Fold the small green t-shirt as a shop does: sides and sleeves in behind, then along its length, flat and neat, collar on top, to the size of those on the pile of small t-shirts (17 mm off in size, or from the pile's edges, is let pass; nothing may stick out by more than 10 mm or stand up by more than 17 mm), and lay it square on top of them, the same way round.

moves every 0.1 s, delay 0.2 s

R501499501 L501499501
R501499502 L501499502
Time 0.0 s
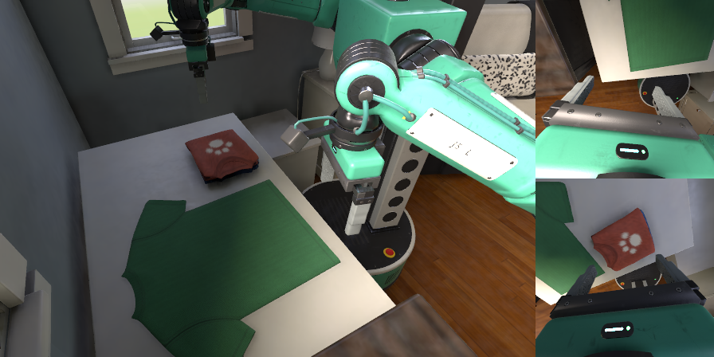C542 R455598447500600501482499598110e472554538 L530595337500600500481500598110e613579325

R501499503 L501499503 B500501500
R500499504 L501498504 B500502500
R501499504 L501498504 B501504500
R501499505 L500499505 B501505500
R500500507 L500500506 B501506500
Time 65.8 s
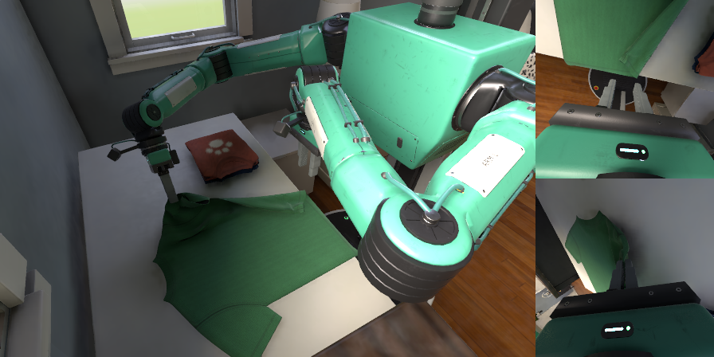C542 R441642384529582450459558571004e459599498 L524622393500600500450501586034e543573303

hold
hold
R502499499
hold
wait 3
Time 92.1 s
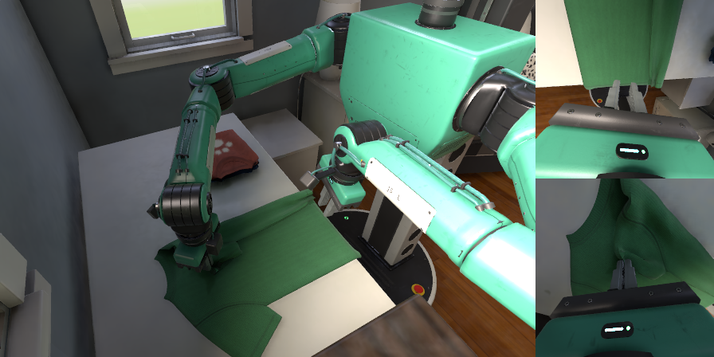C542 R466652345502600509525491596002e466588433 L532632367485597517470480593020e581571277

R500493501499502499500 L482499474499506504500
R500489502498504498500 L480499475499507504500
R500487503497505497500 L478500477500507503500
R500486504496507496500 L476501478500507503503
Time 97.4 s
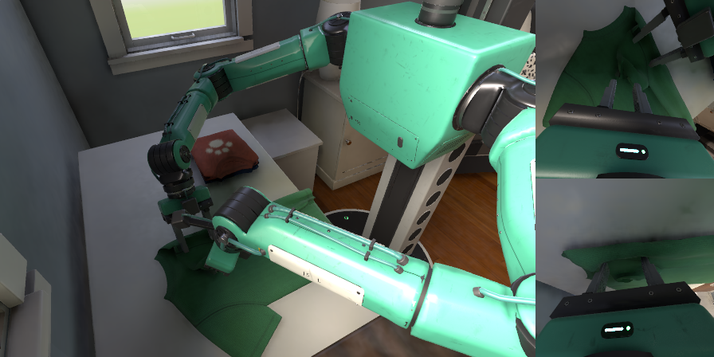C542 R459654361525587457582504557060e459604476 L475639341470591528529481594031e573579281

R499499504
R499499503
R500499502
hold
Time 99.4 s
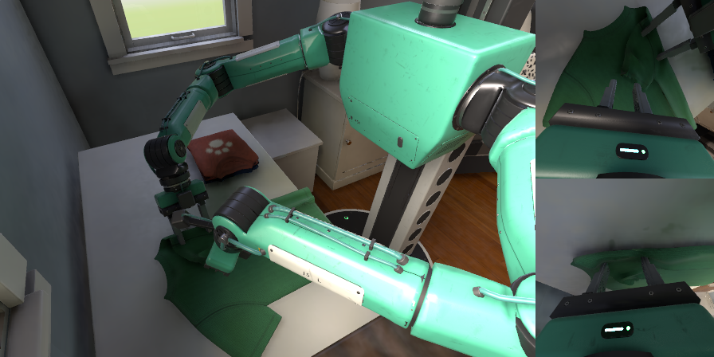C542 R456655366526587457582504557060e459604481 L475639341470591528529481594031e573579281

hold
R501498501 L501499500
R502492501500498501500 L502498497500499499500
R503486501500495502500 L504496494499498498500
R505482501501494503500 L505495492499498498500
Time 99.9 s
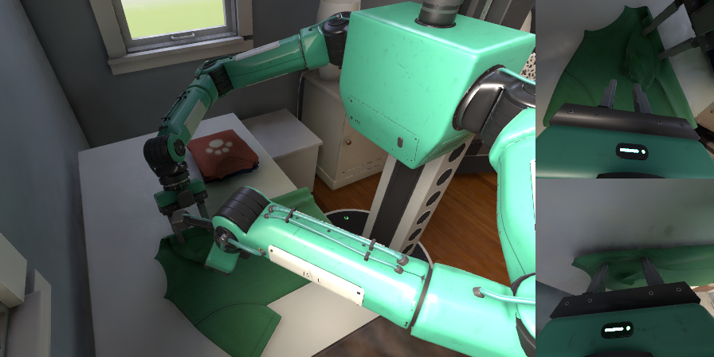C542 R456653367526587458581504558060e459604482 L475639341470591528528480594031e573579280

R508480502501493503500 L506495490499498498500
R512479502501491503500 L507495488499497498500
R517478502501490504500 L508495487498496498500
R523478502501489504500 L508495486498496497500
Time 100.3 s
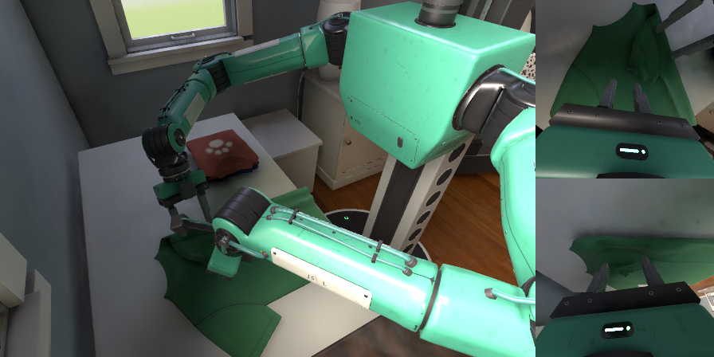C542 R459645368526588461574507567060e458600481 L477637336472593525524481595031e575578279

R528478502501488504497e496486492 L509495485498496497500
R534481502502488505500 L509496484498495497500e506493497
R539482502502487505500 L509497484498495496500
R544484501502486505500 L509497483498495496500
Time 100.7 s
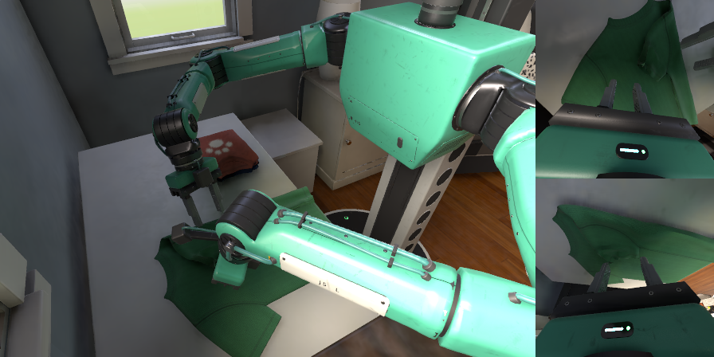C542 R471636368526591468561510579057e456594478 L481635329474594521516483597031e579575278

R547486500502486505495 L509498482498495496500
R551490499502486505500 L510500482498495496500
R553492498502485505496e502492471 L509501482498495496497
R553495497502485506500e503490467 L509502482498495496500
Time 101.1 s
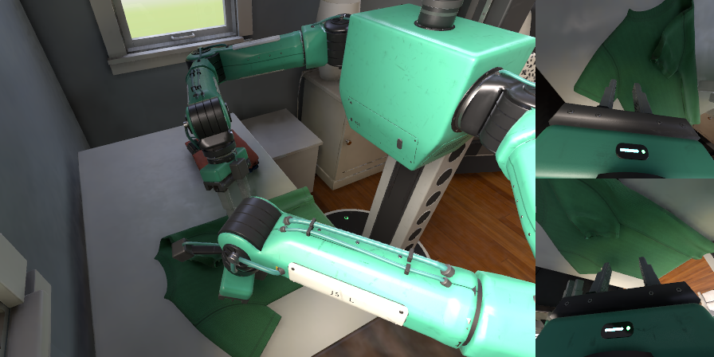C542 R491631368525594476542512590052e456591470 L484635321479596516508485599031e582574276

R553498496502485506497 L509503483497494496500
R552502495501485505500 L508505484497494496500
R549504494501485505497 L507504485498495496500
R545506493502485505500 L507505486498495496500
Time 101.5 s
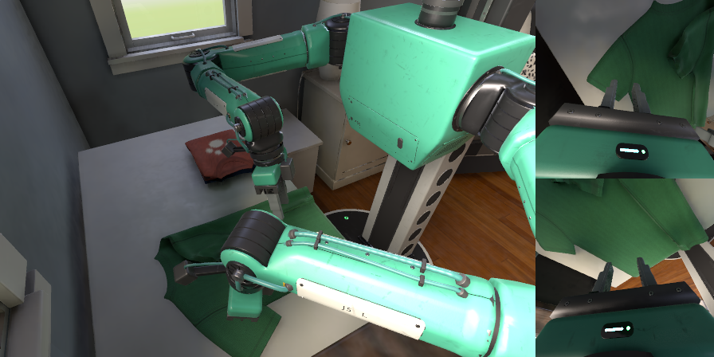C542 R514630365521596484519512597045e458588455 L488637313483598512499488599028e584573276

R542508492502485506497 L506506487497494496500
R537510492502485506500 L506507489497495496500
R532511492501486505500 L506507491498495496500
R527512492501487505500 L505507492498495496500
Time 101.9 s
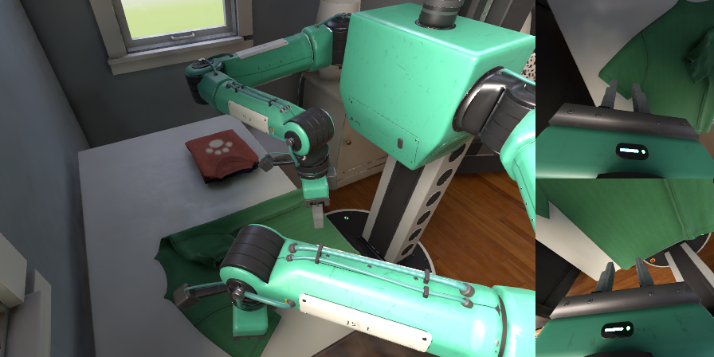C542 R530633362516598490498510599039e462587441 L490639307488599508491491599028e585573275

R523513493501487505495 L504507493498495496500
R518513494501487504500 L503508494498495497500
R514513495501488504500 L503508496498496497500e494500501
R510512496501489504500 L503507497498496497500e493499502
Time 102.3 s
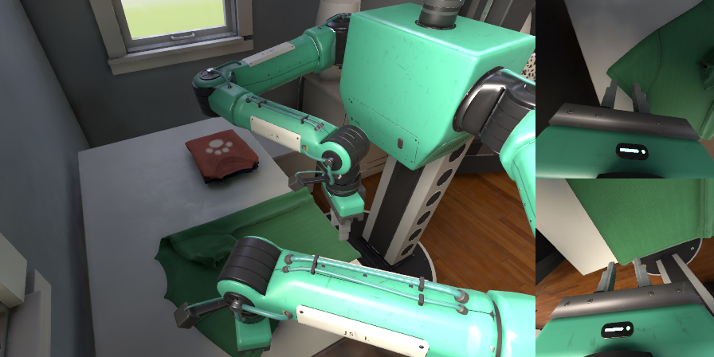C542 R542640357509599496475506597034e471588424 L492643303494600504482495598028e584574276

R507511497501490504496 L502506498498496497500
R505511498501491504500 L502506499498497497500
R503510499501492503500 L501505499499498498500
R502508500500493502500 L501504500499498499500
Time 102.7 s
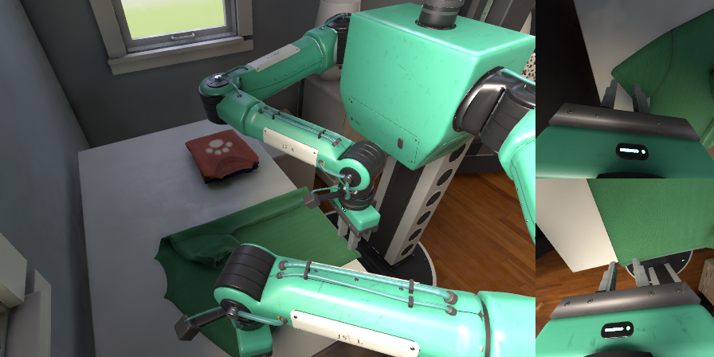C542 R545645356504600499461503592030e474588419 L493646302498600501477498597028e583574276

R501506501500495502500 L501503501499498499500
R500503501
R500500501500499501500
hold
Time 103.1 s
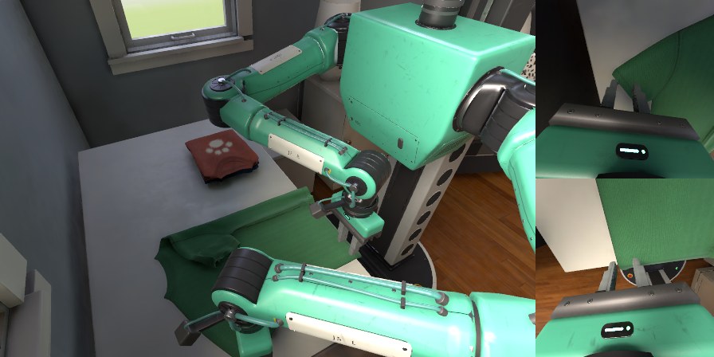C542 R546648355501600500453500588030e477589417 L493649301500600500474500597028e581574277

hold
hold
hold
R500500502 L500499502
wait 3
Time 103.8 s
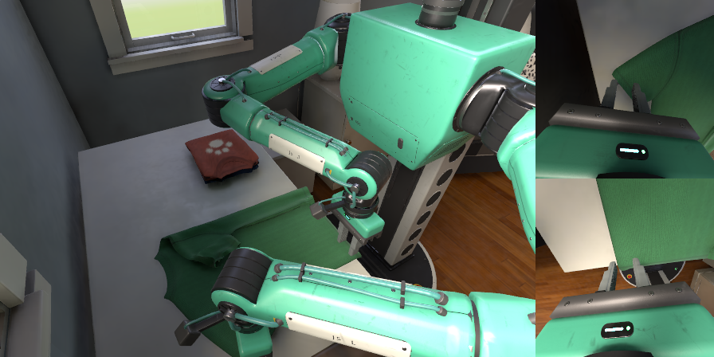C542 R546649355500600500452500588030e477589417 L493649301500600500474500597028e581574277

R500501501 L500500501
R500504501 L500504500
R500507501 L500508499500499499500
R500509502 L499510498
R499510502 L499509498
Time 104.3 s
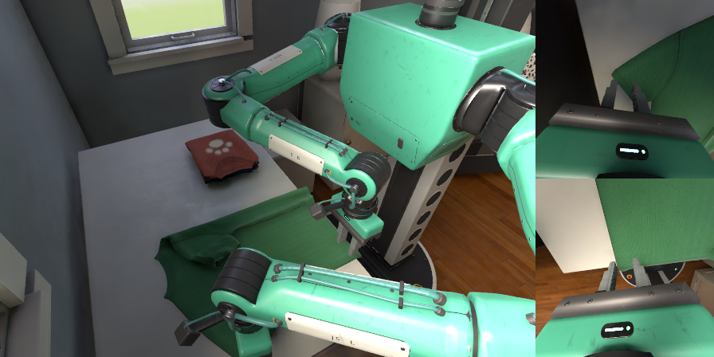C542 R546650355500600500452500588030e477589417 L493650301500600500474500597028e581575277

R500509501 L499509499
R500506501 L500507500
R500504501 L500504500
R500502501 L500502500
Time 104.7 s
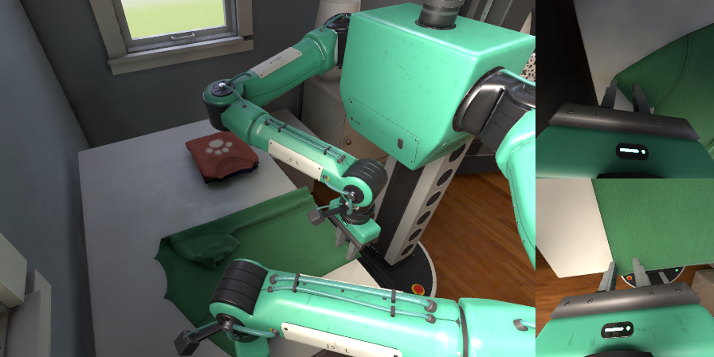C542 R545654355500600500452500588030e477592417 L493655300501600500473500596028e580578277

R500502501 L501502501
R500502502 L501502502
R501502502 L501502501499500500497
R501501501 L500502501
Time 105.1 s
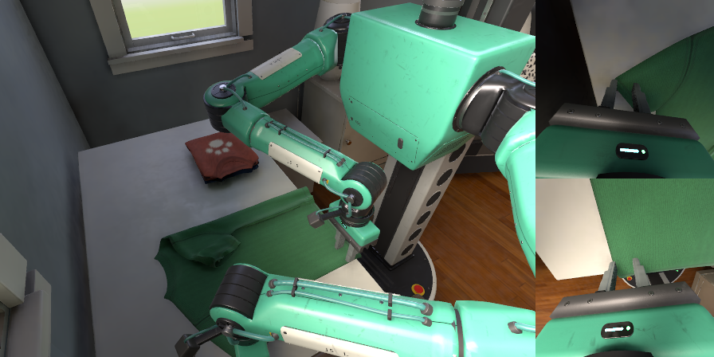C542 R545656355500600500452500588030e477592417 L493656300501600500473500596028e580578277

R500502501 L500502501500500500500
R500502501500500500497
R500502501500501500509 L501502501
R500502500
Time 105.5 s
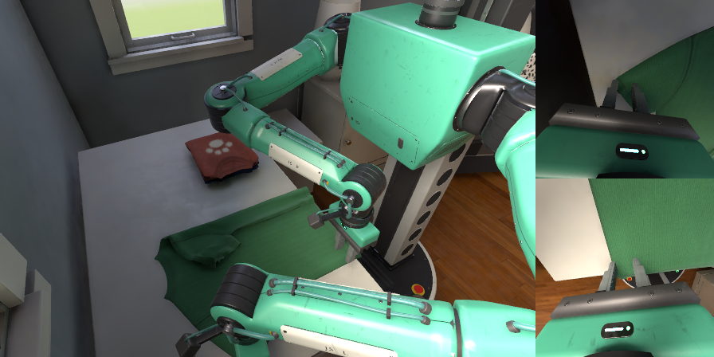C542 R545657356500600500452500588030e477593417 L493657300500600500473500596025e580579277

hold
R500502501 L501502501500500500503
hold
L501502501500500500497
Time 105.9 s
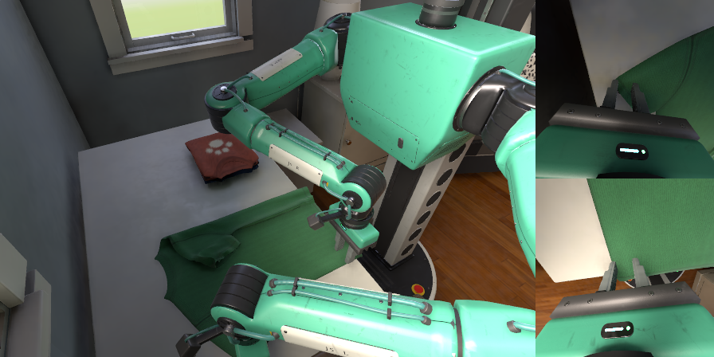C542 R545657356500600500453500588029e477593417 L493657300500600500473500596025e580579277

hold
hold
hold
hold
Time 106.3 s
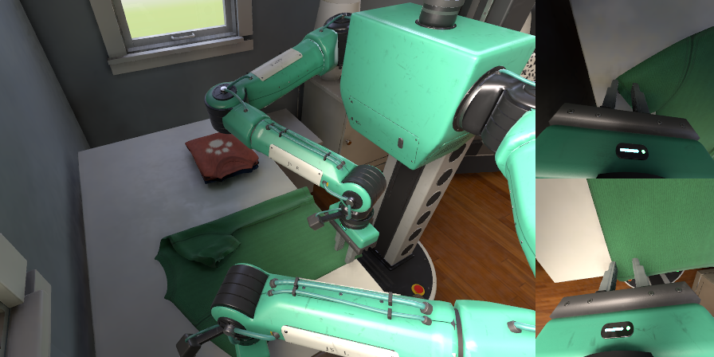C542 R545657356500600500453500588029e477593417 L493657300500600500473500596025e580579277

R500502502499499500496 L500502502500500500497
R499502504 L500502503500500500496
R498501505500500500494 L500502504500500500496
R498502505 L500502505
R498502504500500499494 L500502505500500500495
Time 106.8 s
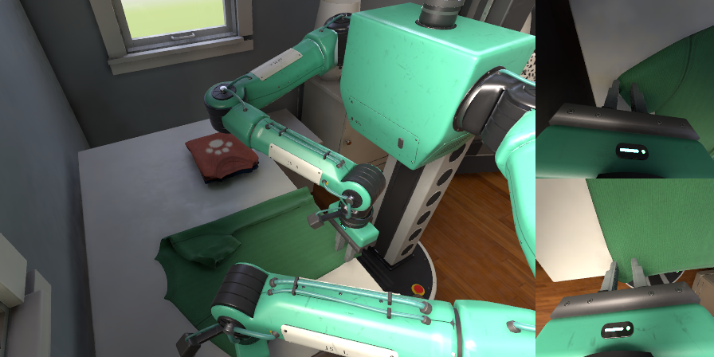C542 R545657356500600500453500588019e477593418 L492657300500600500473500596019e580579277

R498502504 L500502505
R498502504499500500496 L500502504500500499496
R498502505 L500502505
R499502504500500500495 L500502504500500500495
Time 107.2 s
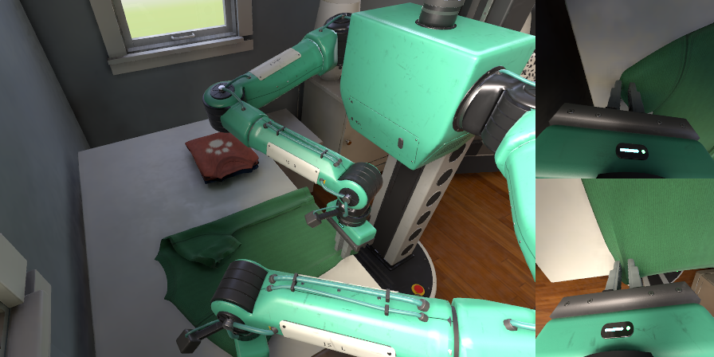C542 R544657357501600500453500588008e476594419 L492657302500600499473501596009e579579278

L500502503
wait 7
L500503502
hold
L501502502
hold
hold
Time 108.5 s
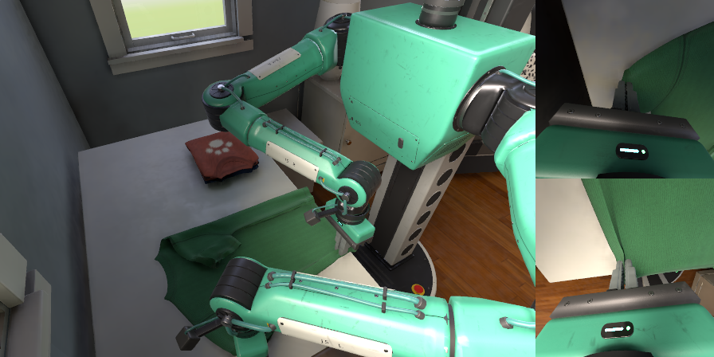C542 R544657358500600500453500588004e475594420 L492657303500600499473501596002e579579278

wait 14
L500503501
hold
L501502502
hold
hold
hold
hold
hold
hold
L500503501
hold
hold
L501502501
hold
hold
hold
hold
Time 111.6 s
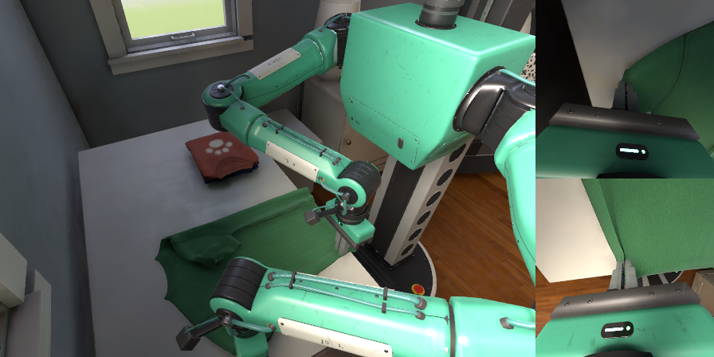C542 R544657358500600500453500588004e475594420 L492657303500600499473501596002e579579278

hold
L500503502
hold
hold
L501502501
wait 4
R500500502 L500499501
R500499502499500500500 L500496502
R500498501498500499500 L500493502498499499500
R500497501498500499500 L500490502497498499500
R500496502498500499500 L500488503497499499500
R500495502497500499500 L500487503497499499500
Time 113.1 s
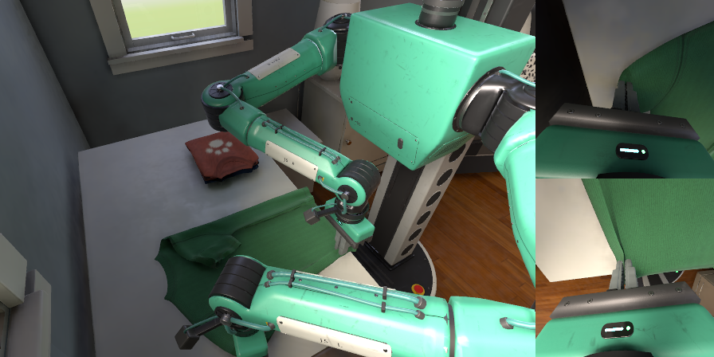C542 R544657358501600499453502588004e475594421 L492655303501600499473502596002e578578278

R499494502497500499500 L499486504497498499500
R499494502498500499500 L498486505497498499500
R500494503497500498500 L497485506496498499500
R500494503497500498500 L497485507496498499500
